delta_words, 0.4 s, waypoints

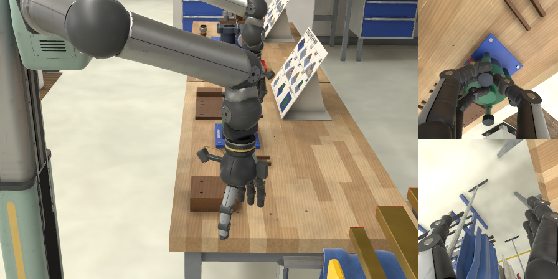R 68 614 992, 1 100 3, 44 -3 90, 122, tips 0 -71 144, 23 69 147, 0 69 147, -23 69 147. L 145 656 1769, 0 100 0, -78 0 -62, 21, tips 0 16 143, 23 -4 141, 0 -23 147, -23 -3 141. Base. Camera 806, 1 41 91, 100 -1 0

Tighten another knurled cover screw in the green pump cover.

R right 1 away 1 tipaway 0 open 1t500500500i500501500m500500500r500500500 L right 2 down 2 away 3 cw 45 close 14t500490497i500494503m500516496r500494503 B500500500
